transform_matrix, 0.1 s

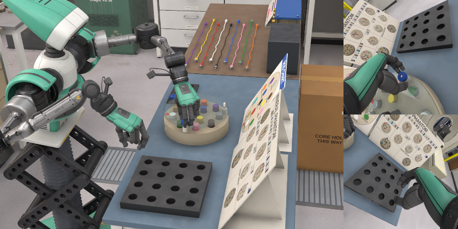R 433 -342 181, 0 0 -100, 100 1 0, 31, tips 15 24 124, 23 70 125, 6 70 125, -10 40 66, -22 39 59. L 540 -50 95, 0 0 -100, -56 83 0, 33, tips 15 -23 125, 24 -71 126, 6 -70 126, -9 -40 62, -22 -39 55. Base. Camera 849 -1539 1039, -20 83 -52, 98 20 -5
right matrix: -0.014 1.000 0.000 0.433 1.000 0.014 -0.004 -0.342 -0.004 -0.001 -1.000 0.181; gripper: 0.031; thumb: 0.015 0.024 0.124; index: 0.023 0.070 0.125; middle: 0.006 0.070 0.125; ring: -0.010 0.040 0.066; little: -0.022 0.039 0.059
left matrix: -0.832 -0.555 -0.001 0.540 -0.555 0.832 0.004 -0.050 -0.002 0.003 -1.000 0.095; gripper: 0.033; thumb: 0.015 -0.023 0.125; index: 0.024 -0.071 0.126; middle: 0.006 -0.070 0.126; ring: -0.009 -0.040 0.062; little: -0.022 -0.039 0.055
base: 0.000 0.000 0.000

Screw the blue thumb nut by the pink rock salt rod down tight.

right matrix: -0.014 1.000 0.000 0.433 1.000 0.014 -0.004 -0.342 -0.004 0.000 -1.000 0.181; gripper: 0.030; index: 0.023 0.069 0.125
left matrix: -0.497 -0.868 -0.002 0.540 -0.868 0.497 0.003 -0.050 -0.002 0.004 -1.000 0.094; index: 0.024 -0.070 0.126; ring: -0.009 -0.040 0.064; little: -0.022 -0.039 0.057
